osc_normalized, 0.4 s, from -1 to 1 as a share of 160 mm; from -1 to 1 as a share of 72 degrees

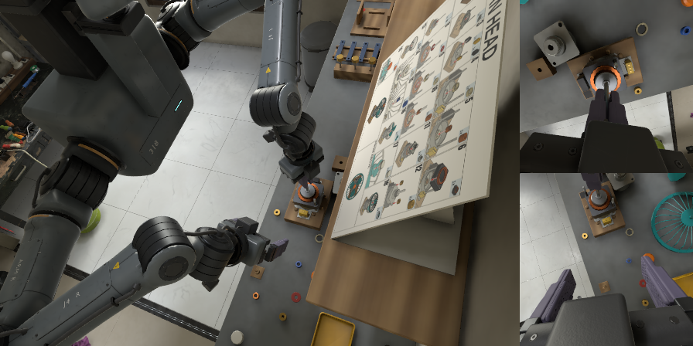R 414 -187 218, 8 49 -87, 99 -17 0, 94. L 447 1 146, 1 0 -100, -50 -87 -1, 7. Base. Camera 631 -364 907, -34 40 -85, 91 35 -20

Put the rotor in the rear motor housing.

[0.000, 0.000, 0.000, 0.000, 0.000, 0.000, -1.00, 0.001, 0.002, -0.011, 0.000, 0.000, 0.000, 0.99, 0.000, 0.000, 0.000]
